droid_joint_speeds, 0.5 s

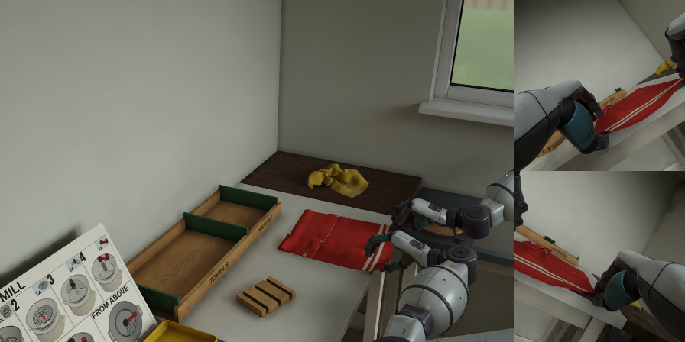R joints -20 103 37 135 -14 -59 109, 722 -337 864, 71 -3 -71, 70 -3 71, 0, tips 22 47 154, 30 63 155, 5 64 155. L joints 109 25 -87 128 -10 -98 85, 710 -93 873, 71 -6 -71, -70 5 -71, 38, tips 22 -26 153, 29 -85 155, 6 -85 155. Torso joints 249. Base. Camera 342 1371 1803, 43 -81 -41, -88 -48 1

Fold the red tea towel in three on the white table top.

[0.00, 0.00, 0.00, 0.00, 0.00, 0.00, 0.00, 1.00, 0.000, 0.000, 0.000, 0.000, 0.000, 0.000, 0.000, 0.000, 0.000, -0.02, 0.00, -0.01, 0.02, -0.03, -0.02, 0.00, 0.82, 0.000, -0.012, 0.000, 0.001, 0.016, 0.000, 0.000, 0.016, 0.000, 0.000, 0.000, 0.000, 0.000]
